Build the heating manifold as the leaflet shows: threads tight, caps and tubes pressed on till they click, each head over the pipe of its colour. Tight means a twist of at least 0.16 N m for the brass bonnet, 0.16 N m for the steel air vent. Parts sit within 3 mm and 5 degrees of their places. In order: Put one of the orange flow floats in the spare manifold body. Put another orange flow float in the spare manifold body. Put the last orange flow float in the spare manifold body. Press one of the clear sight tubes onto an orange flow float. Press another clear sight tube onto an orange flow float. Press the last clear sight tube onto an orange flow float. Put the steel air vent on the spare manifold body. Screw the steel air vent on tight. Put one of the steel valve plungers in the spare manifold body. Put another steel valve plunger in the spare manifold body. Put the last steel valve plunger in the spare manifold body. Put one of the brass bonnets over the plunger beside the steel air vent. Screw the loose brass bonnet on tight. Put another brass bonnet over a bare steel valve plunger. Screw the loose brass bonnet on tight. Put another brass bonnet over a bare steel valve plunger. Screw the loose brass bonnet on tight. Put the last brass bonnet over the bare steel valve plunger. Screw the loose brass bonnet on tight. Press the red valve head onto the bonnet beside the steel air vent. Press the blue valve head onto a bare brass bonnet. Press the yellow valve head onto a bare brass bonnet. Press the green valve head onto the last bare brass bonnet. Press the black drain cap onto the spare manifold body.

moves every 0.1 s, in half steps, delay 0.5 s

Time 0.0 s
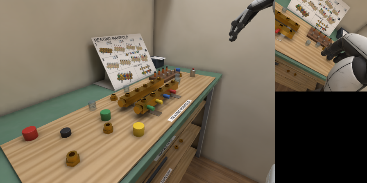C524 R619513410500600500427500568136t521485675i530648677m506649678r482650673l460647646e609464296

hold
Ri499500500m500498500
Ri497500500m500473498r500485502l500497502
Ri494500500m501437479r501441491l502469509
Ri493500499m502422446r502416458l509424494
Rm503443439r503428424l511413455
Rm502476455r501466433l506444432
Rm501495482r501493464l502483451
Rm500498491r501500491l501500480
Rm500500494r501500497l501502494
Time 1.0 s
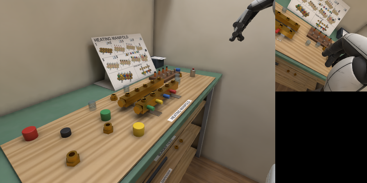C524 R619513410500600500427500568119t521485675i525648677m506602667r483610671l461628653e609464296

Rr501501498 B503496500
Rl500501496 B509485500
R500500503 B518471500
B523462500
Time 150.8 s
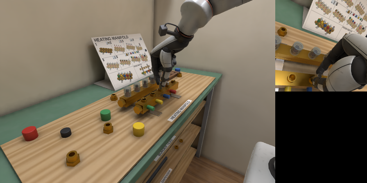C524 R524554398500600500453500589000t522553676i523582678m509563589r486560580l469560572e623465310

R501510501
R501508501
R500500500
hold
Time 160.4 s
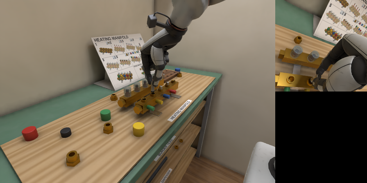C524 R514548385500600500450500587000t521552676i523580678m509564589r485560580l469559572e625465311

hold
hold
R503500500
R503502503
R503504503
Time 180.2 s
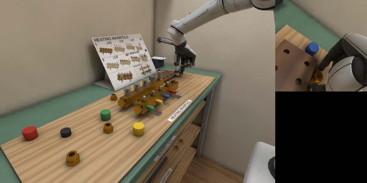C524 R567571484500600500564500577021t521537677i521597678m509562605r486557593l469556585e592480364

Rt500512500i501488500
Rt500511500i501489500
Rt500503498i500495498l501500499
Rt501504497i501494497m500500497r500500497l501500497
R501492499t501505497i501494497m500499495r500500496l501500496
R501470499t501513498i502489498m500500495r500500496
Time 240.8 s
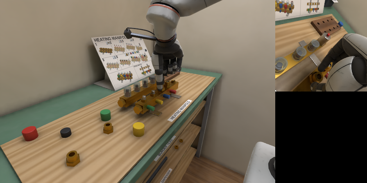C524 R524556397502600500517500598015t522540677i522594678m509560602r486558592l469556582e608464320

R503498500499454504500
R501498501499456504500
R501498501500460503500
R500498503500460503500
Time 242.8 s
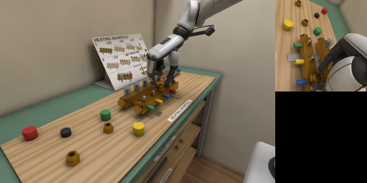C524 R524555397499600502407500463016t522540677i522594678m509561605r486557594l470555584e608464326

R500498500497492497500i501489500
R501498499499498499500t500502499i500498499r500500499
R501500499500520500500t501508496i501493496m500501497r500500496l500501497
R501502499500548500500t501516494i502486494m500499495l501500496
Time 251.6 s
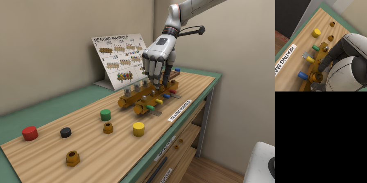C524 R524556397498600501440500420016t521540676i522593678m509562606r486558594l469555584e597468342

R503500500500572500500t502519494m500500495r500500496
R503498500501588501500t503519494i503481494m500500495r500500496l501501496
R504498498501590501500m500500496r500500496
R504498498503584503500m500500496r500501496l501501497
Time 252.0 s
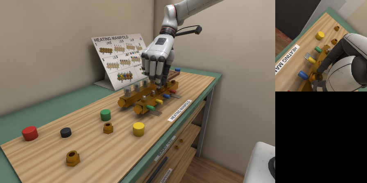C524 R524555397499600500443499418007t521545677i522586679m509562605r486558594l469555584e595470344

R504498498504580501500m500500496r500501496l500501497
R503498497504570501500
R503498497504558501500m500500496r499501496l500501497
R504500498503550500500t504518494m500500496r499501496l500501497
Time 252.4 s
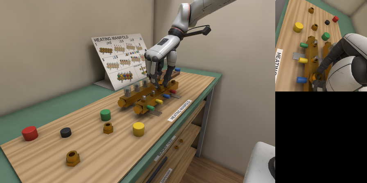C524 R524556397501600499408500461006t520547676i522586678m509562599r486558588l470557579e603466334

R504500498503548500500
R503500497503548500500m500501497r500502498l500501498
R503500497503544500500
R501500499503540500500
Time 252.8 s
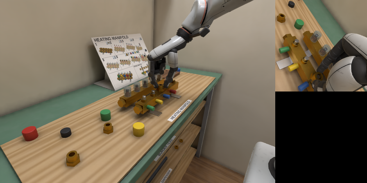C524 R524556397500600499401500515006t520547676i523586678m509562595r486559584l470558575e613464318

R501500499501542499500
R501500499501542499500
R503500497501540499500
R503500497500540500500
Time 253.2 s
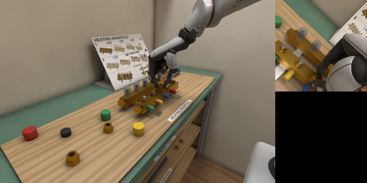C524 R524556397500600500413500549006t521547676i523586678m509563591r486560580l469559572e619464310

R501500499500546500500
R501500499500548497500
R501500499500548497500
R501500499500548497500
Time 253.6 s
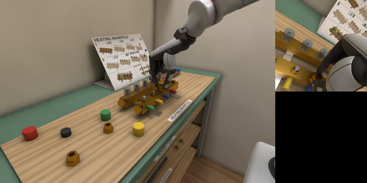C524 R524556397500600500432499573006t521547676i523586678m509564590r486561580l469560572e623465308

R501500499500564497500
R501500499500582497500
R501500499500594497500
R501500499500598497500
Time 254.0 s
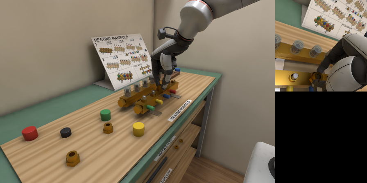C524 R524556397499600500461500592006t521547676i523586678m509564590r486561580l469560572e623465310

R500500500500604497500
R500500500499608499500
R500500500497610497500
R501500501497608497500
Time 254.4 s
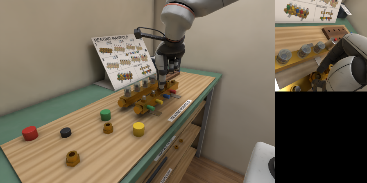C524 R524556397499600501513500599006t522547676i523586678m509564590r486561580l469560572e616464316

R501500501497608497500
R501500501497612500500
R501500501497610500500
R503500500497612500500t504519495m500501499r499501499
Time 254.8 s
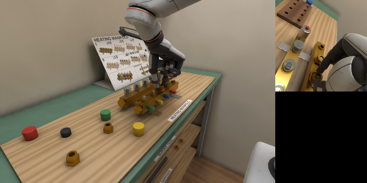C524 R524556397499600501580500560006t522547676i523586678m509564590r486561580l469560572e594466327

R503500500499598501500
R503498500499580501500
R503498500497552503500
R504498501497524503500
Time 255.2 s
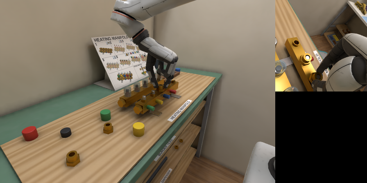C524 R524556397501600501598500481007t521547676i523585678m509563590r486561580l469560572e577474340

hold
hold
R503500500500506500500t503515496i502485495
R503500500500510500500t501506498i501494498
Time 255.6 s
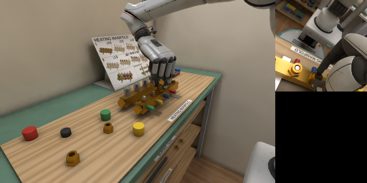C524 R524556397501600500566499425007t522546676i523585678m509564589r485561579l469560572e574480350

R503500500500504500500t500499500i500501500
R503500500500492500500t500499500i500501500
R501500499500468500500t501498500i500502500
R501500499500444500500t501498500i500502500
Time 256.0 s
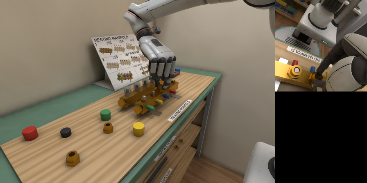C524 R524556397500600499561499421007t522546676i523585678m509564589r485561579l469560572e575480352

R501498499500420500500t500495500i499505500m500499502r500499501l500499501
R501498499500404500500t500495500i499506500m500497505r500498506l501498505
R501498499501394499500t499497500i499504500m500496508r500498505l500498504
R500498500503394500500m500500508r500498509l501497508
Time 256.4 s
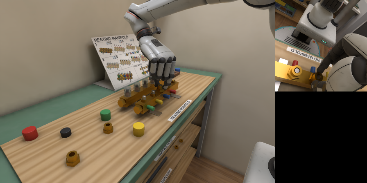C524 R524556397500600499563499422010t521545677i523587678m509564589r485561579l469560572e575480352

R499496499503394500500m500500506r500500506l500499505
R501494499503396500500m500500504r500500505l500500505
R501496499503394500500m500500503r500500503l501500502
R501496499501396501500m500500503r500500503l501500502
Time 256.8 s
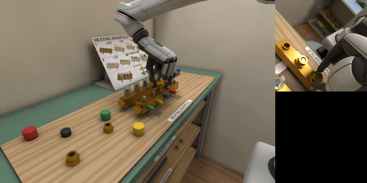C524 R524556397500600499597500474017t522540677i522593678m509562592r486559583l469558575e575477345

R503496497501396501500m500500503r500499502l501500502
R503496497501400501500m500500503r500499502l501500502
R503498497502400504500m499500503
R501498499502402504500m499501503r500499501l501499501
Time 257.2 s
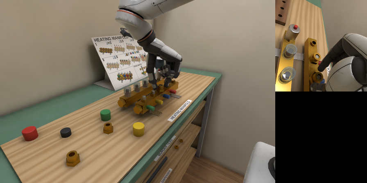C524 R524556398501600499586500552017t521539677i522594678m509561600r486559590l469557581e585469332

R501496499502416504500
R501496499502434504500m500501501
R501496499500446506500
R503496500499450504500
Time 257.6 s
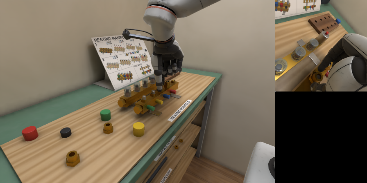C524 R524556397502600499524500597017t521539677i522594678m509561603r486558593l470556584e606464321

R501496501500454503500
R501498501500456503500
R501498501500458503500
R501496501500462503500
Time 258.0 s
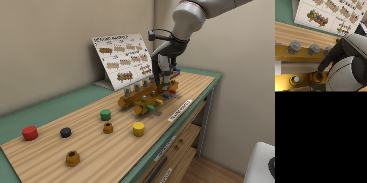C524 R524557397502600500465500594017t521539677i522594678m509562605r486557594l470555585e621464313

R501496501499460504500
R501498501499460504500
R501498501499460501500
R501498501499458501500
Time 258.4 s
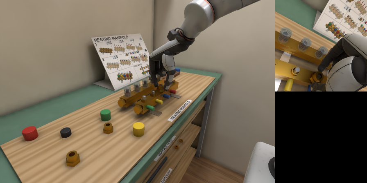C524 R524556397502600500435501576017t521539677i522594678m509562605r486557594l470555585e623465309

R499500501499458501500
R499500501499458501500
R500498500497450503500
R501498501496442502500
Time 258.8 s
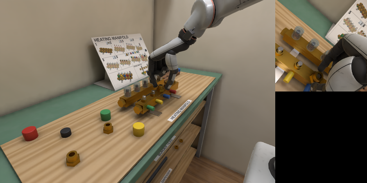C524 R524556397500600501415500553017t521539677i522594678m509562605r486557594l470555585e621464309

R501498501497438500500
R501500501497432500500
R501498501497420500500
R499498501496414499500
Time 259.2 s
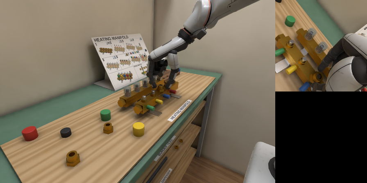C524 R524556397500600501402500522017t521539677i522594678m509562605r486557594l470555585e616464313

R500500500497428497500
R500500500497446497500t500503500i500496500
R500500500497466497500t500509500i500490500
R500500500497484497500t500512500i501487500
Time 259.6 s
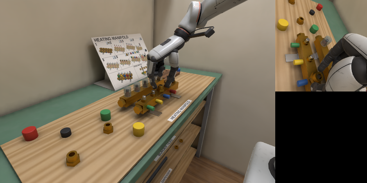C524 R524556397499600501404499472017t521539677i522594678m509562605r486557594l470555585e609464324

R501500499497492497500t500501500i500497499
R503500500499502499500t501506498i501493497m500500498r500500498l500500499
R503500500500526500500t502513495i502486494m500499495r500500496l500500496
R501498499500552500500t502519494i503480494m500499495r500500496l501500496
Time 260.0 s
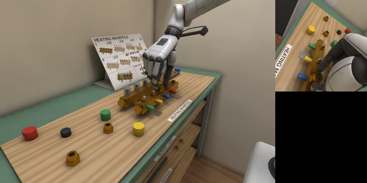C524 R524556397499600501429500430015t521541677i522592678m509562605r486557594l470555585e600467339

R503496497500574500500i503481494m500500495r500500496l501501496
R503496497501588501500m500500495r500500496l501501496
R504496498503586503500r500501496
R504496498503578503500m500500496r500501496l501501497
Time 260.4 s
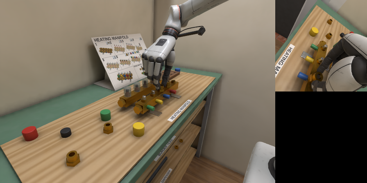C524 R524556397500600500430500429008t521545676i522587678m509562605r486557593l470555584e598468341

R504496498503572503500t503518495m500500496r500501496l500501497
R501496499503560503500
R503498497504552501500m500500496r500501496l500501497
R503498497503548500500m500500496l500501497
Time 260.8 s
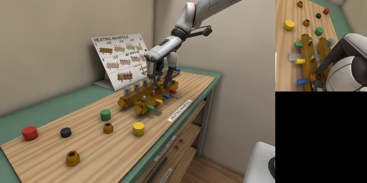C524 R524556397501600499403500476006t520546676i522586678m509562598r486557587l470556578e606465329

R503498500503546500500
R503498500503544500500t504518495m500501497r499502498l500501499
R503498497503542500500
R503498497503542500500
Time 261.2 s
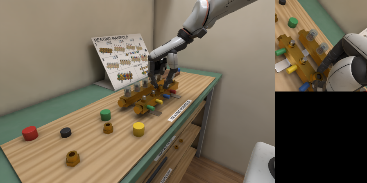C524 R524556397500600499403500526006t520546676i522586678m509562594r486558583l470558575e615464315

R501498499500542500500
R501498499500540500500
R501498499501542499500t502517494i503480493m500501500r500502499
R500498497501544499500
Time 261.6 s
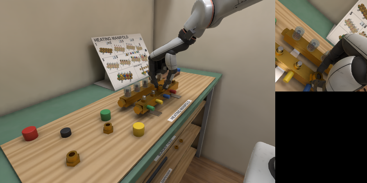C524 R524556397500600500418500557006t521547676i522586678m509563590r486559580l469559572e620464310

R500498497501546499500
R501498499501546499500
R501498499501554499500
R501498499501568499500
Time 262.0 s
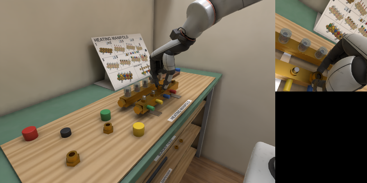C524 R524556397499600500439500579006t522547676i522587678m509563589r486560580l469559572e623465308

R501498499500580497500
R500498500499590499500
R500498500499598499500
R500498500500600497500
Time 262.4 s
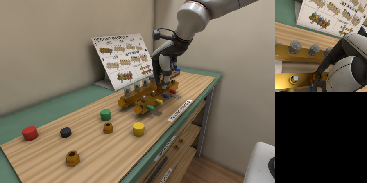C524 R524556397499600500470500596007t522547676i522586678m509564589r486561579l469559572e622464311

R500500500498600496500
R500500500497580497500
R500498500499556499500
R500498500499530499500
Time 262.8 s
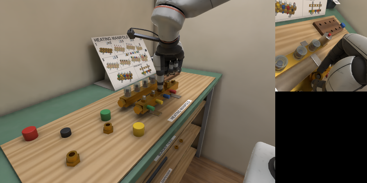C524 R524556397499600501532500595007t523547676i522586678m509564589r486561579l469559572e611464319

R500498500499510499500
hold
hold
Rt501509498i502490498
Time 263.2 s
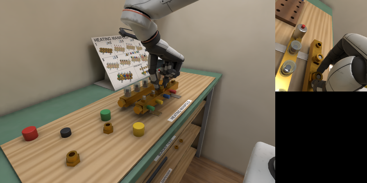C524 R524557397500600501583500555007t522547676i522586678m509564589r486561579l469559572e591467329

Rt500499500i500499500
Ri500501500
Rt500498500i499501500
R503500500t500498500i499502500
Rt500497500
Rt501494500i500507499m500497504r500498505l501498503
Rm500499505l501496505
